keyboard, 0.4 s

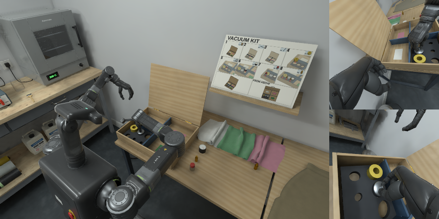R -214 848 905, 0 100 0, -16 0 99, 3, tips 16 34 125, 16 58 126, 6 45 62, -10 43 56, -22 42 51. L -325 726 1121, -1 98 -18, -100 -1 1, 31, tips 15 -23 124, 21 -70 125, 4 -70 125, -12 -70 121, -27 -72 109. Base. Camera 903, -3 60 80, 100 6 0

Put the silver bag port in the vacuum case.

R> z8 thumb 0 -5 0 index 0 6 0 middle 0 -2 6 ring 0 -2 4 little 0 -1 3
